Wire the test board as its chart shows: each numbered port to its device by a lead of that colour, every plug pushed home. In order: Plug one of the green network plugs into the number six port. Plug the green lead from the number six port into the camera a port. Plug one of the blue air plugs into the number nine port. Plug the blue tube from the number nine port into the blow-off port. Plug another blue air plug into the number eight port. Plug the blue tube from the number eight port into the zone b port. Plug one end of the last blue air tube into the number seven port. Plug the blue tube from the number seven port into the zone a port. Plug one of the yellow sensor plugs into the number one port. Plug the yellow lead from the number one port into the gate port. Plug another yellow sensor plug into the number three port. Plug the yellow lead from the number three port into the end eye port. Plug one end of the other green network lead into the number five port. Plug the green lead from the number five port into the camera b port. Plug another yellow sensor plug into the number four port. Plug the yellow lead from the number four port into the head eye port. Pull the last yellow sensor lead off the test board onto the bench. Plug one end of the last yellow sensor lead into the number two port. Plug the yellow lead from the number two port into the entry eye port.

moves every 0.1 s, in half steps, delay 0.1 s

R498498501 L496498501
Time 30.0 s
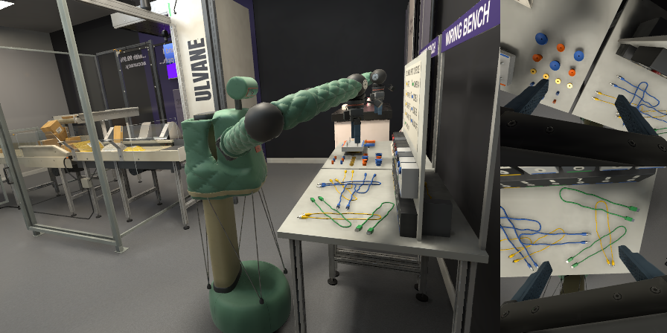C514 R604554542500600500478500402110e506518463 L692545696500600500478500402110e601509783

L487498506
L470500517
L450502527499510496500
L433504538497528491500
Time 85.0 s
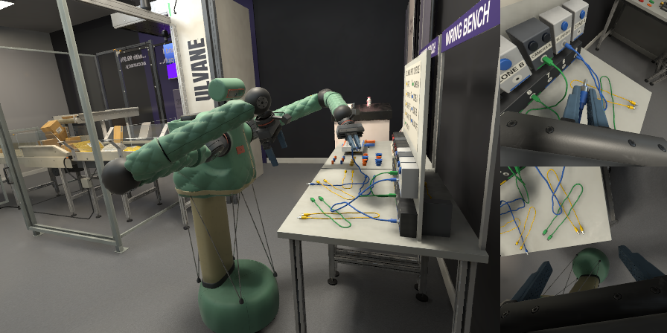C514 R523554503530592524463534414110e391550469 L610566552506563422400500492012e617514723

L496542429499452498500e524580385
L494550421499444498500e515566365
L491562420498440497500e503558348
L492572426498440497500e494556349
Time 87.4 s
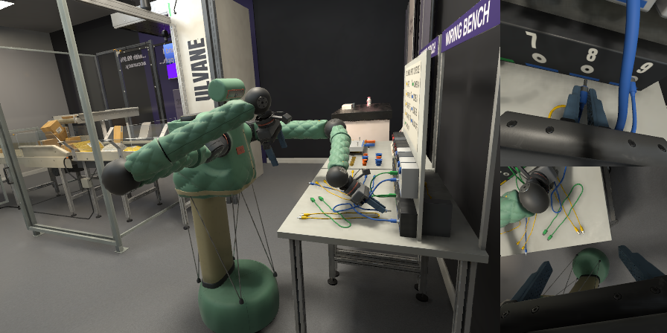C514 R523554503530592524463534414110e392550469 L621620511573560468460500408012e611554648

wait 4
L496486509
L494472517
L495454531e507478517
L499442542e512468530
L506438554e517470541
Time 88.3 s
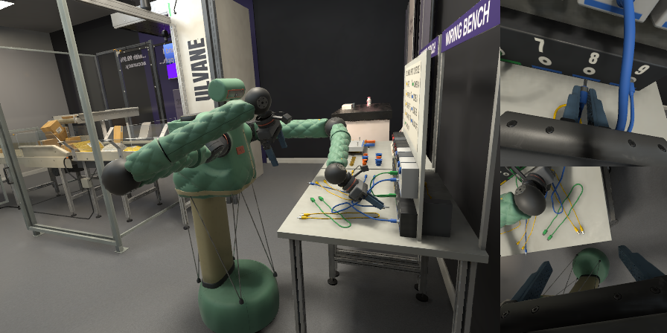C514 R523554503530592524463535414110e392550469 L620616514573560468460500408012e612551651

L509450564e518476547
L513474564e517490546
L516506556e515506542
L515532535e507526517
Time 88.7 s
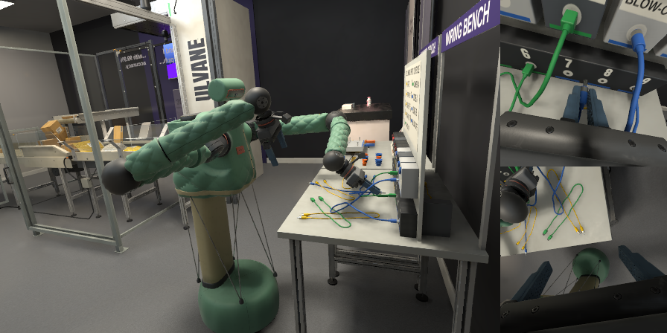C514 R523554503530592524463534414110e391550469 L622607527573560468460500408012e617545664

L511550512e501538497
L503548482e490534467
L498542460
L490524446
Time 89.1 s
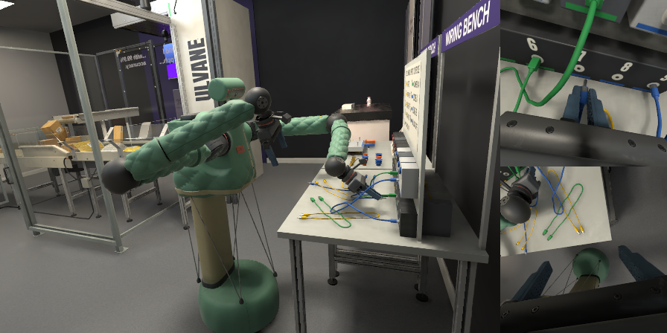C514 R523554503530592524463534414110e391550469 L624617527574560468460500408012e616551661

L487514445
L484506447e475518441
L487502452e474510443
L489498465
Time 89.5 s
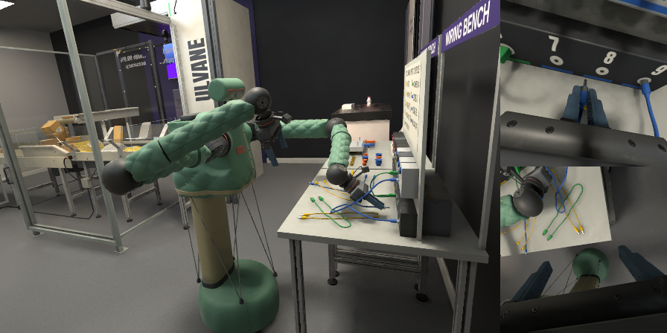C514 R523554503530592524463534414110e392550469 L622620517573560468460500408012e613554653

L493496479
L496500493500500500500
hold
hold
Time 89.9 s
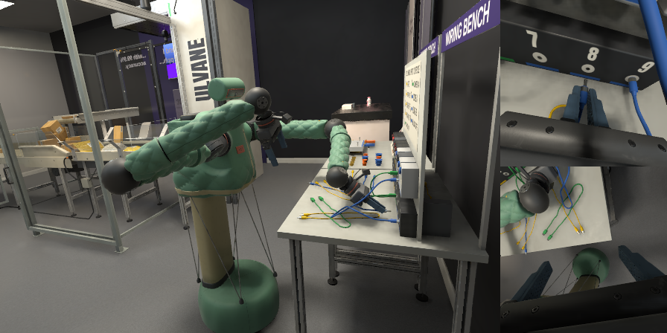C514 R523554503530592524463534414110e391549469 L621621511573560468460500408012e611554648

hold
hold
hold
hold
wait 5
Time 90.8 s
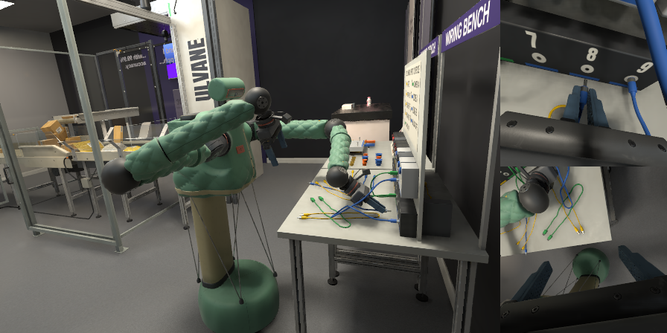C514 R523554503530592524463534414110e391549469 L621621511573560468460500408012e611554648

hold
hold
L510496497501500502500
L519496494503500505500
L521496493
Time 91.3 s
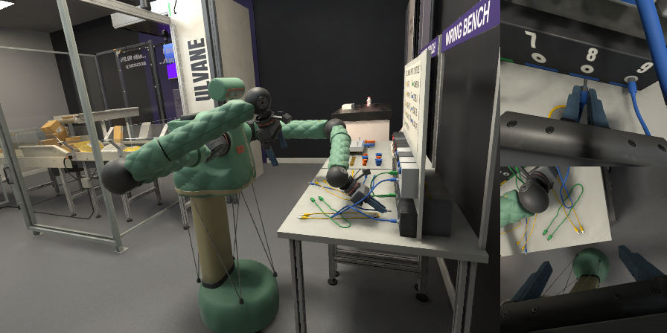C514 R523554503530592524463534414110e391549469 L622621511573561468460500408012e611555648

L518496495
L514496497
L511496496
L510496497
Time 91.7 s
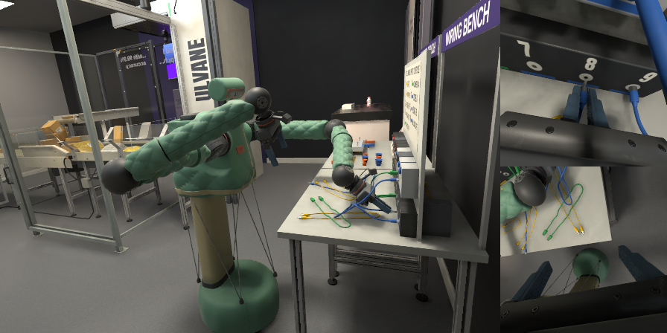C514 R523554503530592524463534414110e391549469 L626621509572562469460500408012e611555647

L510496497
L514496497e492506482
L513498495e492504486
L515498494e493506483
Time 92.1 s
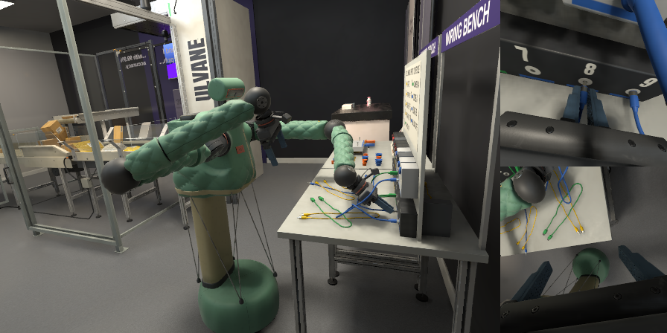C514 R523554503530592524463534414110e391549469 L627620508572562469460500408012e610555647

L513498495499498498500
L518498495
L519498494499500498500
L518498495
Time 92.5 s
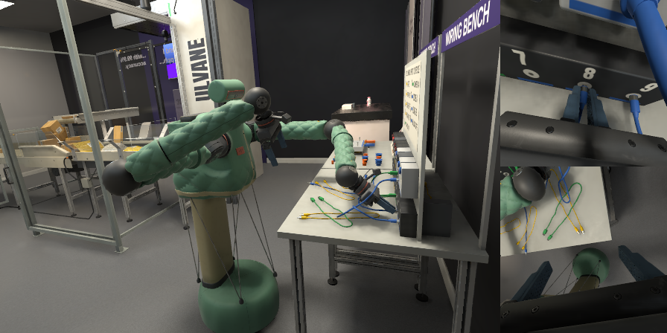C514 R523554503530592524463534414110e392550469 L629620508572562470461501408012e610555646

hold
L504498500
L498498504498500501500
L495496503
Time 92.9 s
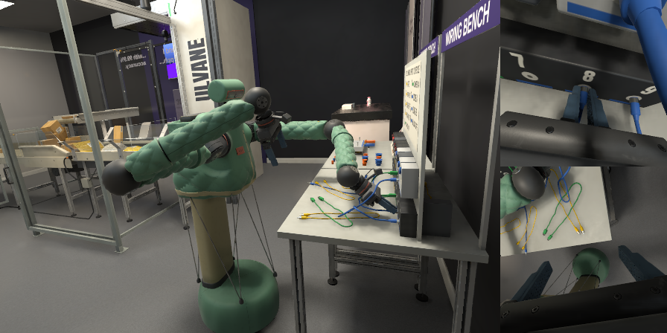C514 R523554503530592524463534414110e392550469 L630620507572562470461501408012e610555646

hold
hold
hold
L496496505501502502511
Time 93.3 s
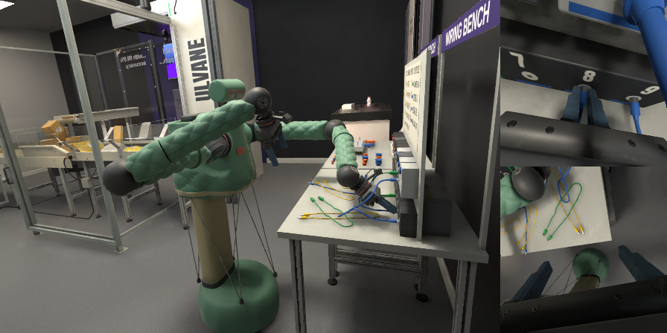C514 R523554503530592524463534414110e392550469 L630620507572562469461500408012e610555646

hold
hold
hold
L499496503500498500500
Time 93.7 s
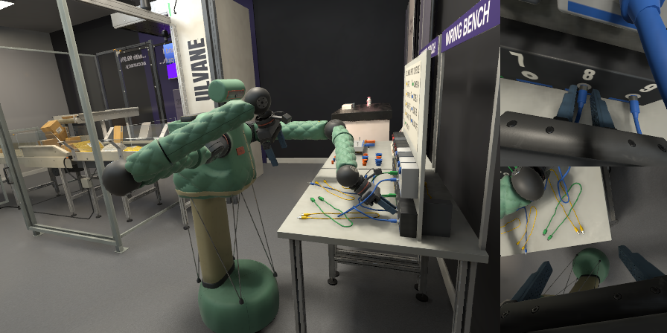C514 R523554503530592524463534414110e392550469 L629620508572562468460500409023e610555647

L493488504
L485474511499498498500
L479462524
L476454539e508478518
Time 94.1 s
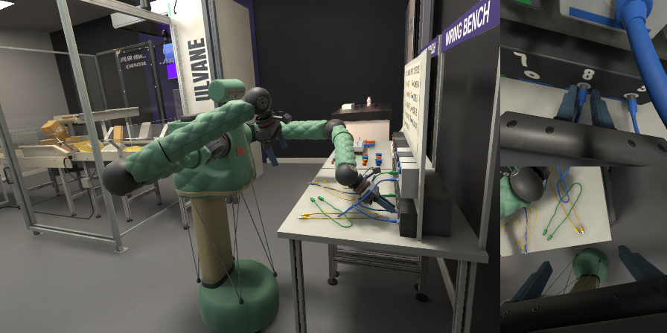C514 R523554503530592524463534414110e392550469 L628618508572562469460500408023e610554647

L481442555e514470533
L485432562e516464539
L486416552e512454537
L483404535e504454519
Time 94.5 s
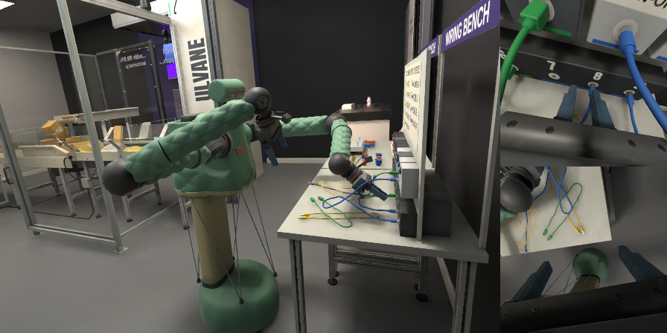C514 R523554503530592524463534414110e392550469 L624606519573561469460500408023e615544658

L485390527501502502500e502448520
L484400528501508502500e505450532
L482424540501528502500
L476462551502546503500
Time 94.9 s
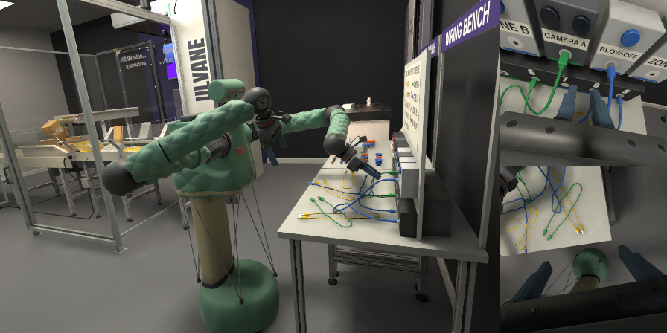C514 R523554502530592524463535414110e392551469 L620585525571562466456500410023e617533668

L475486556503556505500e526504602
L470496556502558503500e522508603
L466504557502560503500e518512603
L466508557504560502500e513514599
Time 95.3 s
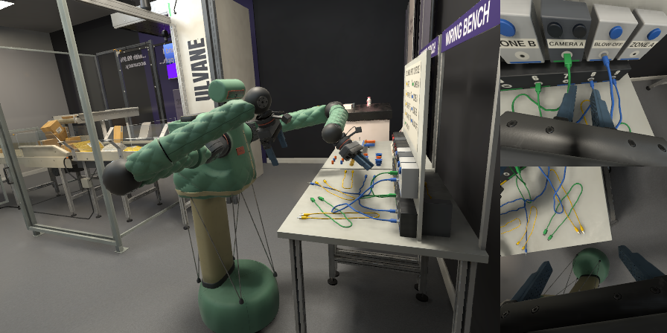C514 R523554503530592524463534414110e392550469 L616582534554564446429500430023e621532685

L466510557505558504500e508510590
L467512558505560504500e503502586
L468512560504560502500
L467512563505560501500
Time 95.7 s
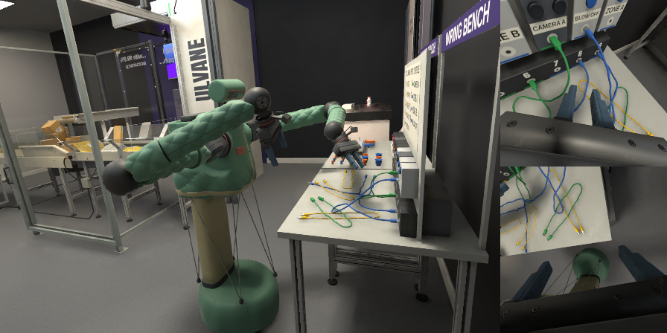C514 R523554503530592524463535414110e392551469 L609585546527567431407500464023e623533706

L465514564505558501500
L464516562505558501500
L467516563505560501500
L468514565504560500500
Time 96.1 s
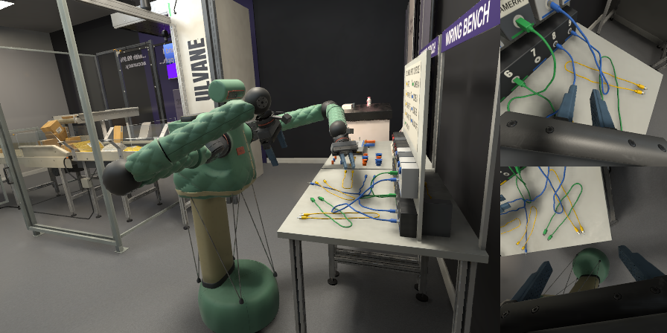C514 R523554503530592524463535414110e392551469 L601588560493570429401501510023e622535725

L467514567503560501500
L465516568503560501500e502572527
L468518569504560500500e501562518
L467518567503560498500e501554509
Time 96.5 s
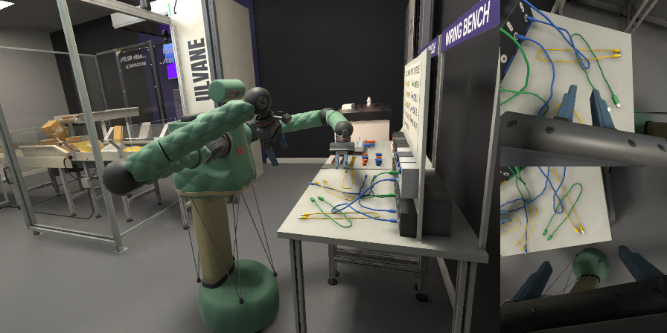C514 R523554503530592524463534414110e391551469 L595591573466572440413500550023e621547733

L468520569503560498500e500550504
L469518571505560497500e502538499
L472516571504560495500e501528495
L475520572502560496500e501526495
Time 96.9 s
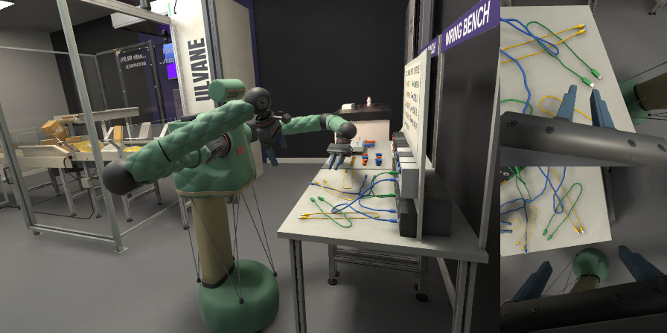C514 R523554503530592524463534414110e391551469 L589595585448574457437500577023e621553735

L474520570502558496500e502522487
L475520572502560496500e503516485
L475518570502560496500
L476522571502560496500
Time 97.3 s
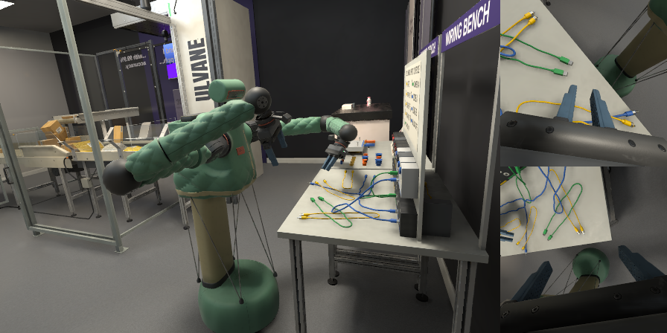C514 R523554503530592524463534414110e392551469 L584599599438577482473501596023e621556735

L478522570501560495500e503510482
L479524572501560495500e503506489
L480522569500558496500e502510487
L480522569500560496500e502510487
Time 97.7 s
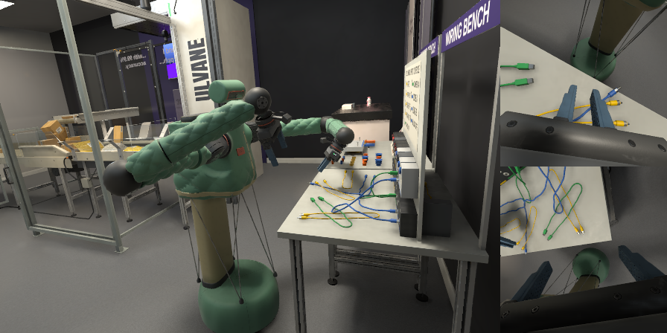C514 R523554503530592524463535414110e392551469 L580603613439579509515500599023e621558735

L483526567499558494500e502508487
L484528565499558494500e502508492
L487532558498554497500e501512490
L491528549498546497500e501494490
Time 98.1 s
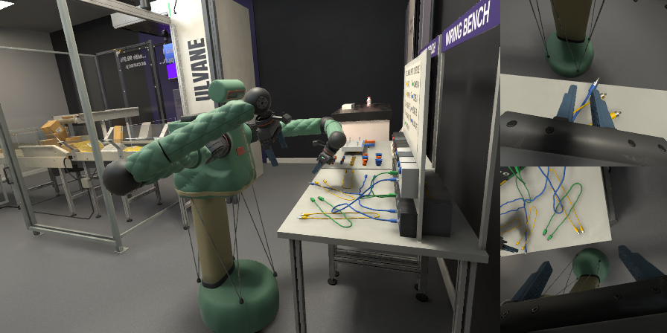C514 R523554503530592524463534414110e392551469 L576609627451581532554500584023e621560735

L489536541499530498500e502480499
L489532529e499488503
L494522517e499504503
hold
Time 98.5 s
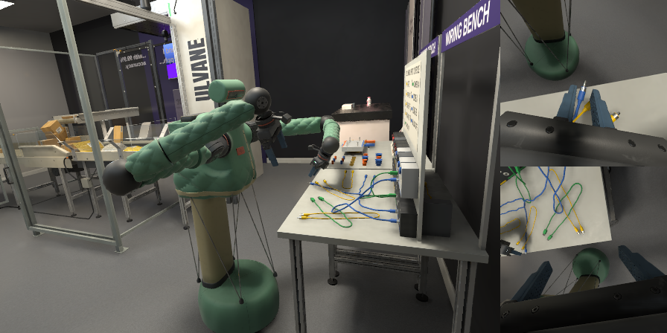C514 R523554503530592524463534414110e391551469 L574616635460582541572500570023e621557736

hold
hold
hold
hold
